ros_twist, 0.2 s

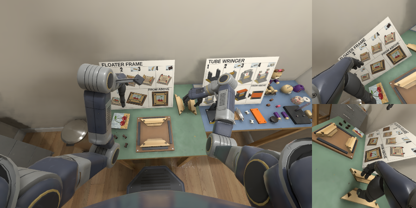R 503 -236 74, 0 4 -100, 24 97 4, 38, tips 15 20 124, 24 73 125, 6 73 125, -10 40 66, -21 39 60. L 448 120 275, 0 0 -100, -100 0 0, 96, tips 15 12 123, 21 -106 124, 4 -106 125, -13 -107 122, -28 -104 102. Base. Camera 104 -4 710, 54 -3 -84, -5 -100 0

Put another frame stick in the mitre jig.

right_twist: {linear: {x: 0.065, y: -0.086, z: -0.021}, angular: {x: 0.02, y: 0.01, z: 0.58}}
right_gripper: {position: 0.038}
right_thumb: {thumb_x: 0.000, thumb_y: 0.000, thumb_z: 0.000}
right_index: {index_x: 0.000, index_y: 0.000, index_z: 0.000}
right_middle: {middle_x: 0.000, middle_y: 0.000, middle_z: 0.000}
right_ring: {ring_x: 0.000, ring_y: 0.000, ring_z: 0.000}
right_little: {little_x: 0.000, little_y: 0.000, little_z: 0.000}
left_twist: {linear: {x: 0.000, y: 0.000, z: 0.000}, angular: {x: 0.00, y: 0.00, z: 0.00}}
left_gripper: {position: 0.096}
left_thumb: {thumb_x: 0.000, thumb_y: 0.000, thumb_z: 0.000}
left_index: {index_x: 0.000, index_y: 0.000, index_z: 0.000}
left_middle: {middle_x: 0.000, middle_y: 0.000, middle_z: 0.000}
left_ring: {ring_x: 0.000, ring_y: 0.000, ring_z: 0.000}
left_little: {little_x: 0.000, little_y: 0.000, little_z: 0.000}
cmd_vel: {linear: {x: 0.000, y: 0.000}, angular: {z: 0.00}}
